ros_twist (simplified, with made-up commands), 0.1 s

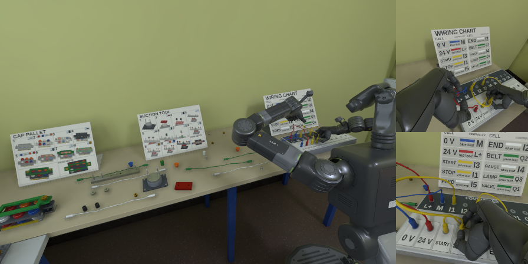R 516 -158 840, 8 54 -84, 100 -8 4, 2, tips 18 34 107, 19 56 109, 7 45 63, -10 42 56, -22 42 51. L 499 -5 1012, -5 -65 -76, -100 8 0, 11, tips 17 -28 106, 18 -66 108, 7 -43 75, -10 -40 66, -21 -39 59. Base. Camera -379 742 1496, 88 -15 -46, -20 -98 -6

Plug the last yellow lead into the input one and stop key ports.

right_twist: {linear: {x: 0.004, y: -0.005, z: 0.042}, angular: {x: 0.26, y: 0.18, z: 0.00}}
right_gripper: {position: 0.003}
right_thumb: {thumb_x: -0.001, thumb_y: -0.040, thumb_z: 0.020}
right_index: {index_x: -0.007, index_y: 0.060, index_z: 0.020}
right_middle: {middle_x: 0.000, middle_y: 0.000, middle_z: 0.000}
right_ring: {ring_x: 0.000, ring_y: -0.003, ring_z: 0.023}
right_little: {little_x: 0.009, little_y: -0.022, little_z: 0.032}
left_twist: {linear: {x: 0.000, y: 0.000, z: 0.000}, angular: {x: 0.00, y: 0.00, z: 0.00}}
left_gripper: {position: 0.011}
left_thumb: {thumb_x: 0.000, thumb_y: 0.000, thumb_z: 0.000}
left_index: {index_x: 0.000, index_y: 0.000, index_z: 0.000}
left_middle: {middle_x: 0.000, middle_y: 0.000, middle_z: 0.000}
left_ring: {ring_x: 0.000, ring_y: 0.000, ring_z: 0.000}
left_little: {little_x: 0.000, little_y: 0.000, little_z: 0.000}
cmd_vel: {linear: {x: 0.000, y: 0.000}, angular: {z: 0.00}}
